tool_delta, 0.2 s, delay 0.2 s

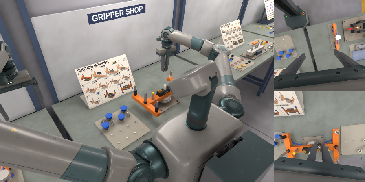R 189 656 1157, 0 100 -1, 91 1 42, 19. L -475 511 569, 0 100 0, -83 0 -56, 128. Base. Camera 887, -1 59 81, 100 2 0

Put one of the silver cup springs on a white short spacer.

R553588522499501500481 L500500500500500500500 B500500500
